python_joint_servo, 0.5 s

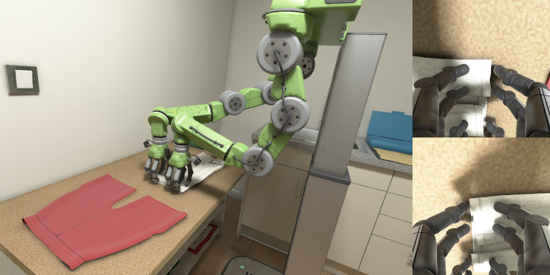R joints -42 43 16 22 149 98 -74, 507 184 26, 0 -2 -100, -7 -100 2, 35, tips 18 -25 147, 18 26 147, -18 25 147, -18 -26 146. L joints 0 -20 30 97 129 137 34, 389 198 27, 0 -1 -100, 6 100 -1, 35, tips 18 25 147, 18 -25 147, -18 -25 147, -18 25 147. Torso joints 753. Base. Camera -44 867 466, 43 -86 -28, -88 -47 10
right.servo_j([-0.737, 0.757, 0.281, 0.375, 2.605, 1.713, -1.285])
right.gripper.move(0.035)
right.move_thumb(0.018, -0.025, 0.147)
right.move_index(0.018, 0.026, 0.147)
right.move_middle(-0.018, 0.025, 0.147)
right.move_ring(-0.018, -0.026, 0.146)
left.servo_j([0.007, -0.357, 0.532, 1.700, 2.246, 2.396, 0.595])
left.gripper.move(0.035)
left.move_thumb(0.018, 0.025, 0.147)
left.move_index(0.018, -0.025, 0.147)
left.move_middle(-0.018, -0.025, 0.147)
left.move_ring(-0.018, 0.025, 0.147)
torso.move(0.753)
base.move(0.000, 0.000, 0.000)

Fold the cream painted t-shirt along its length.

right.servo_j([-0.747, 0.900, 0.099, 0.316, 2.622, 1.608, -1.222])
right.gripper.move(0.036)
right.move_thumb(0.018, -0.026, 0.147)
left.servo_j([0.037, -0.334, 0.475, 1.690, 2.339, 2.314, 0.631])
